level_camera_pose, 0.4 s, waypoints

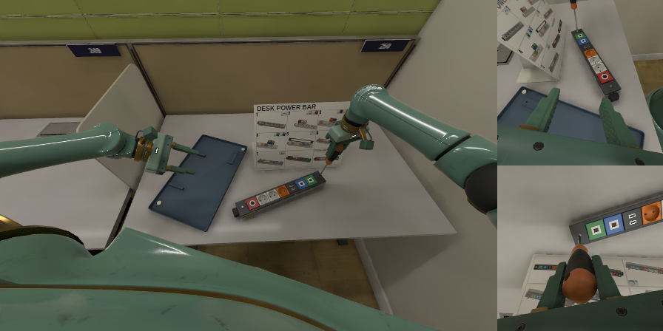R 310 464 389, 0 100 1, -95 0 -32, 33. L -179 426 318, 81 57 12, -7 30 -95, 55. Base. Head 16 54. Camera 1424, 0 81 58, 100 0 0
R577616347500600501405500468033 L455606330581557512493530405055 B500500500 E500500

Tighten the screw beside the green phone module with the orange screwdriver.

R577618348500600501405500530023
